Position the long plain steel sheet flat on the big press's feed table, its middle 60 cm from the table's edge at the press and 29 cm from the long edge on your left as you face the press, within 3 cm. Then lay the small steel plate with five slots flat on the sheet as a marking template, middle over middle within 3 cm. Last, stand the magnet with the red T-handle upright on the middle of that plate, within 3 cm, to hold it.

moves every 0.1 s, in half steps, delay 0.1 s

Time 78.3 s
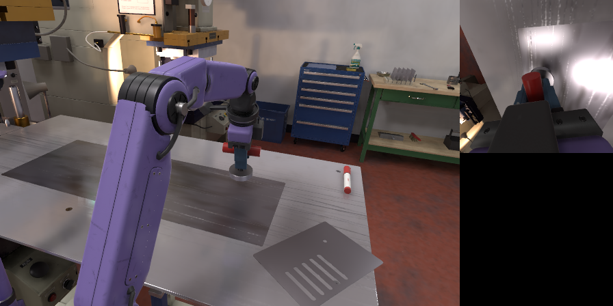C525 R512586421506595530482531407029e479528343

hold
hold
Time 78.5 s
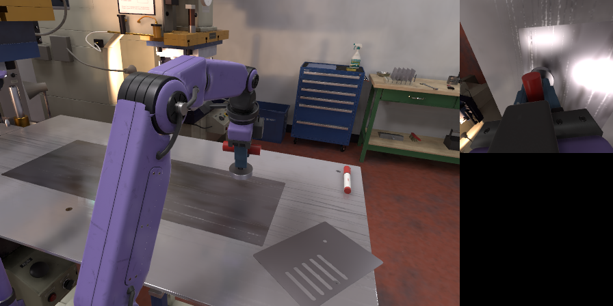C525 R512586421506595531482531407029e479528343

R508498488
R516498470498500501500
R531498447496500501500
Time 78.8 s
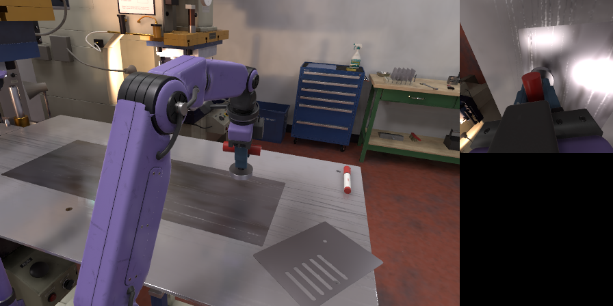C525 R513586419506595530482531407029e480528341

R541500428493500501500
R552500407491500502500
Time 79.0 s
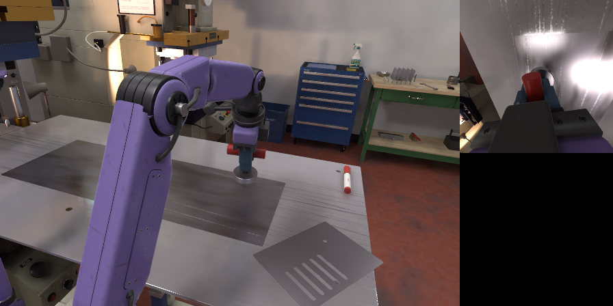C525 R517586413506596528482529406029e481527337

R559500394491500502500
R562500388490500501500
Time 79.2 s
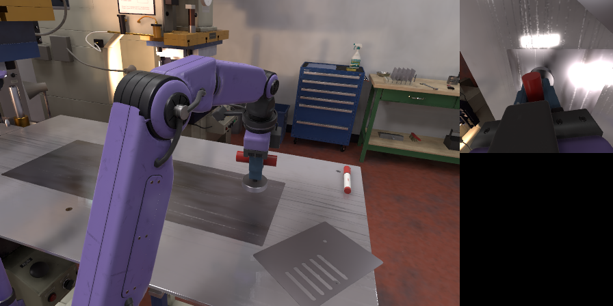C525 R523586402505597525482526405029e482526330

R564498390489500502500
R562498391489500502500
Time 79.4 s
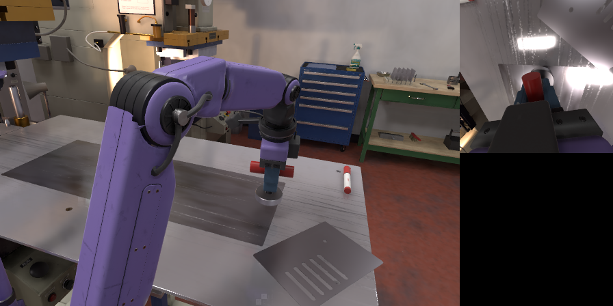C525 R530586389504598522482522404029e484525325

R561500392491500502500
R554508406493500501500
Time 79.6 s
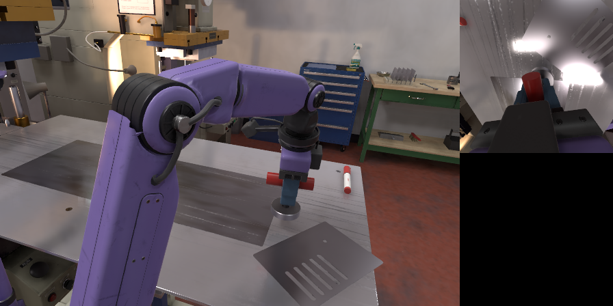C525 R537586377504598518481518403029e486525321

R546516421493500501500
R530520445
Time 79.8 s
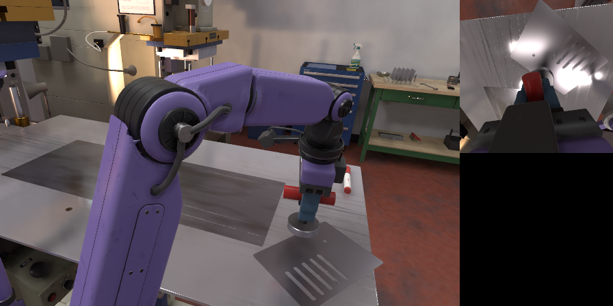C525 R543588367503599516481516403029e488525318

R517518467
R508508485
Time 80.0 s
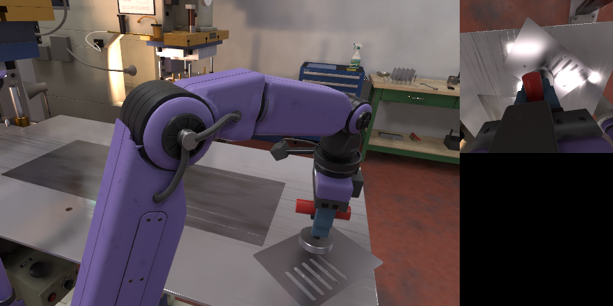C525 R546590362503599515482515403029e489526316

hold
hold
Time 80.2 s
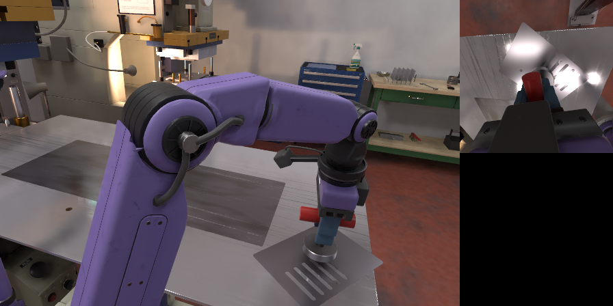C525 R547591361503599514481515403029e489526316

hold
R501510502
R500520500
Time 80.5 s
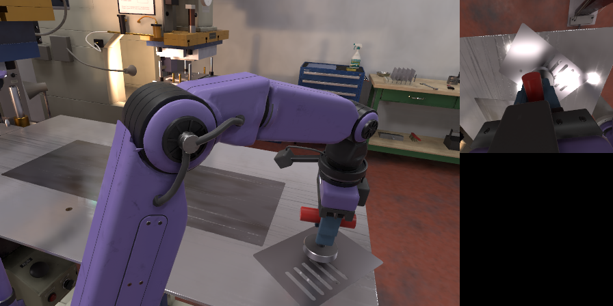C525 R547591361503599514481515403029e489526316

R500524500
R500522500
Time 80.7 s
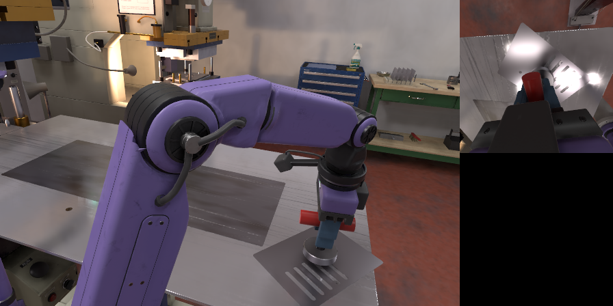C525 R547594361503599514481515403029e489526316

R499512498
R500502500
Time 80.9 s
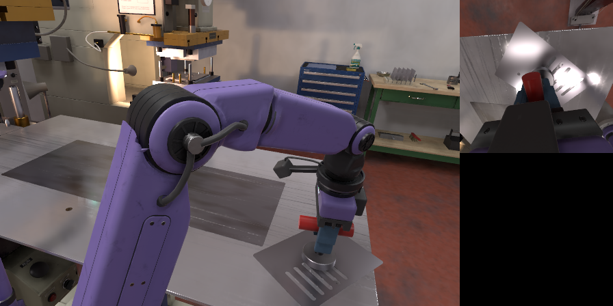C525 R547596361503599514481514403029e490526317

R500494500
R500484500
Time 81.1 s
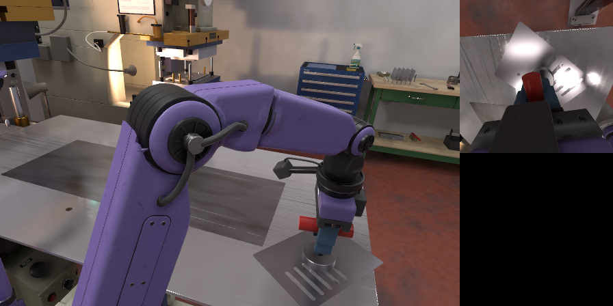C525 R547596361503599514481514403029e490526317

R500468500
R500460500e498500491
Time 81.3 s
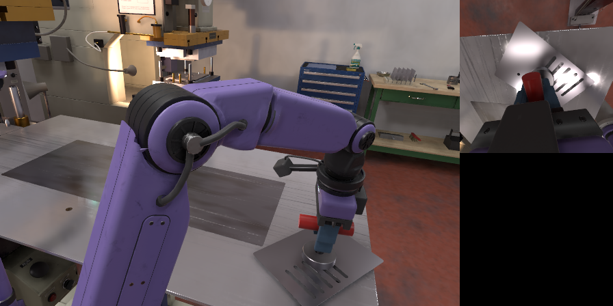C525 R547593361503599514481515403029e489526316

R500466500
R500474500
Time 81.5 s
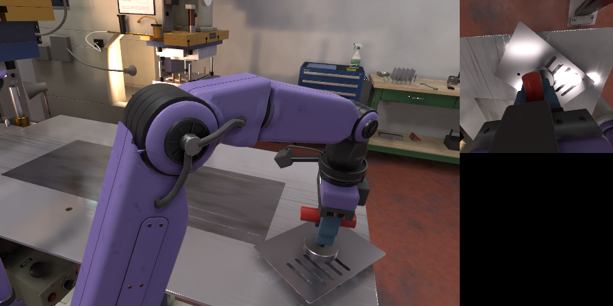C525 R547590361503599514481515403029e489526315

R498484501
R500492500
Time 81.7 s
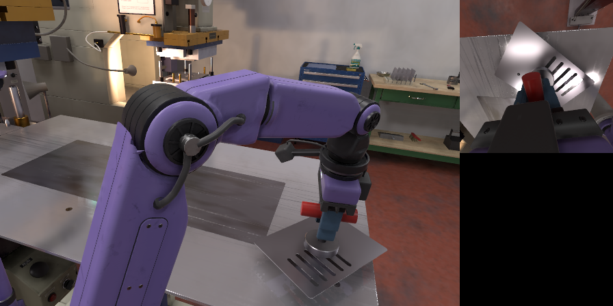C525 R547588361503599514481515403029e489526315

hold
hold
R488498508500498500500
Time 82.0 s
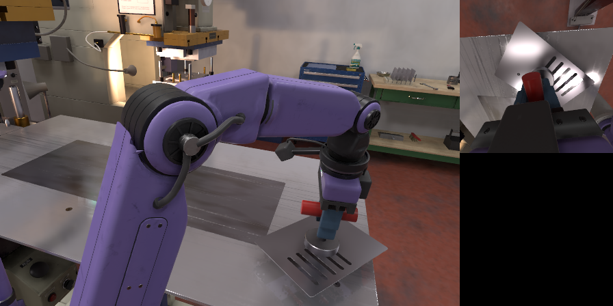C525 R547588361503599514481515403029e489526315

R473498518500496500500
R452496533500492500500
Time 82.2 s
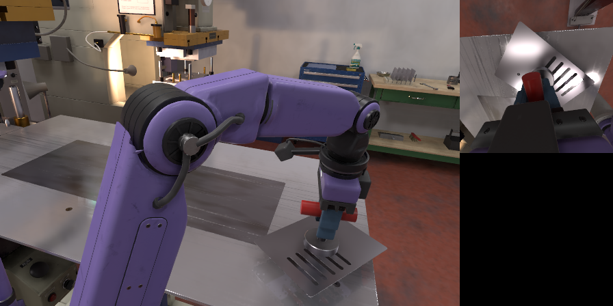C525 R545588362503599514482515403029e487525316

R434496543500488500500
R421496555500484500500
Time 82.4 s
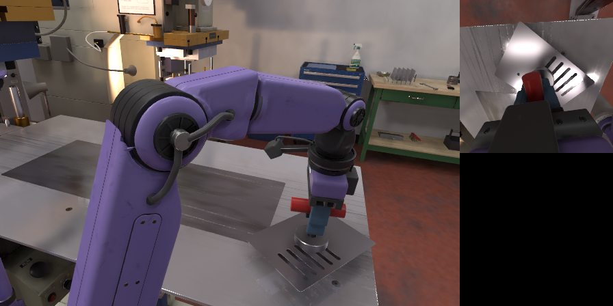C525 R539588366502599515486515402029e484524316

R410496561498482501500
R406496562498482501500
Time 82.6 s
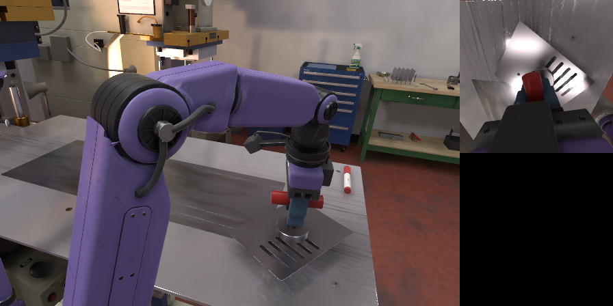C525 R530588373502599514492515401029e480523318

R406498562500482500500
R407498564500480500500
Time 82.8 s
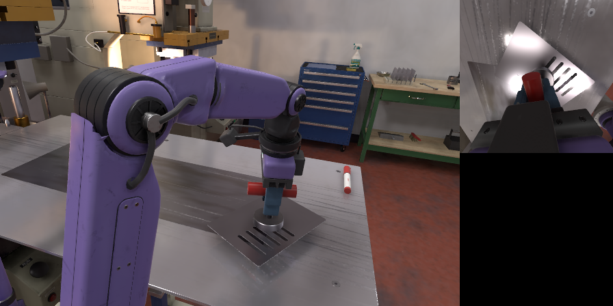C525 R519588380501599514499514401029e476523319

R406496562500480500500
R406496562498482501500
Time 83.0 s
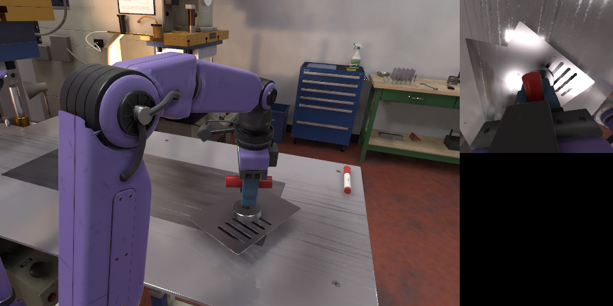C525 R508588387500599514507514401029e473522322

R409496563500482503500
R407496564501482502500
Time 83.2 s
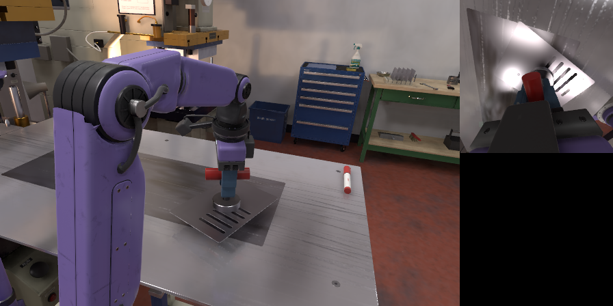C525 R498588394498599513514513402029e471523326

R406498562500482500500
R406498562500482500500
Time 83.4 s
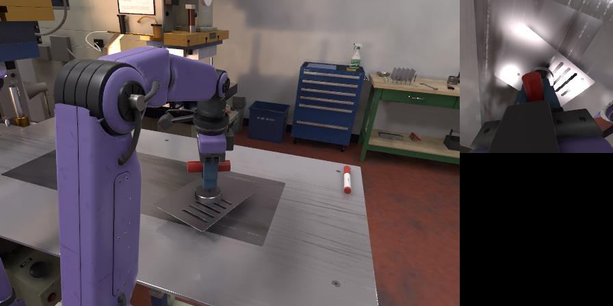C525 R487588401497599513520514403029e469523330

R407496564501482502500
R407496564501482502500
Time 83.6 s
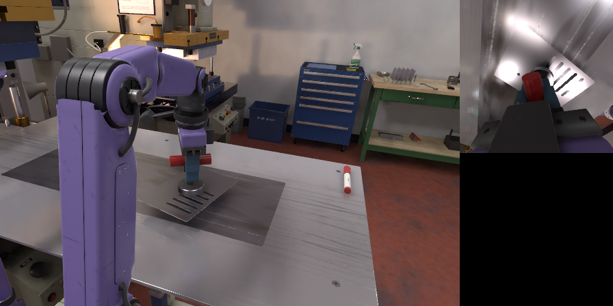C525 R477588408496599513527514405029e466523336

R406498562501482502500
R409500560503482500500
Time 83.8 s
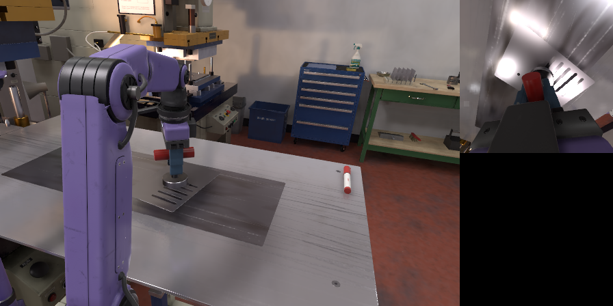C525 R466588415495599513534514407029e463524342

R416504556502484499500
R437518544500488500500
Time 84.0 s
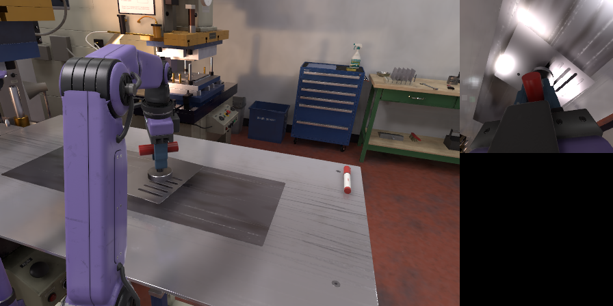C525 R456588421494599513540515410029e460526348

R460532527
R482532513501498502500e499510514
